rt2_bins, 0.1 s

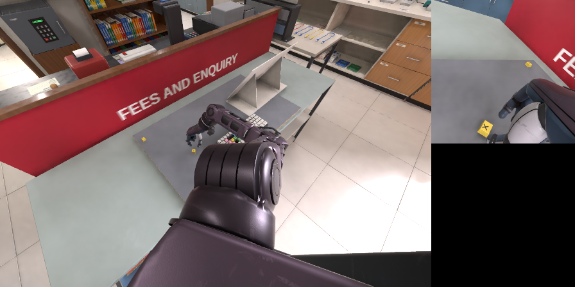R 299 -455 58, -5 25 -97, 99 16 -1, 14, tips 13 21 105, 12 58 105, 6 37 62, -9 34 56, -18 33 50. Base. Head -72 54. Camera 72 -73 675, 18 -55 -81, -95 -30 0

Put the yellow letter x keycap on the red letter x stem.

0 128 128 128 128 128 128 211 128 128 128 128 128 128 128 128 128 128 128 128 128 128 128 128 128 128 128 128
